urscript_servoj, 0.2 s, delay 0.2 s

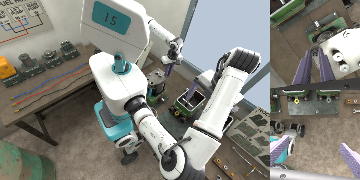R joints 18 129 24 103 -38 115 -152, 247 -365 536, 0 0 -100, 0 -100 0, 128. L joints 119 12 -107 93 -62 79 151, 421 8 290, 0 0 -100, -98 22 0, 16. Torso joints 371. Base. Camera -118 -462 1036, 29 51 -81, 87 -49 1
servoj([0.3090, 2.2507, 0.4114, 1.7992, -0.6633, 2.0092, -2.6583]) # right
rq_move(0) # right
servoj([2.0709, 0.2132, -1.8744, 1.6281, -1.0849, 1.3753, 2.6432]) # left
rq_move(222) # left
set_torso([0.371])
set_base([0.000, 0.000, 0.0000])

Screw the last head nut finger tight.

servoj([2.0261, 0.2255, -1.8205, 1.6273, -1.1303, 1.4178, 2.2686]) # left
rq_move(255) # left
set_base([0.000, 0.000, 0.0004])
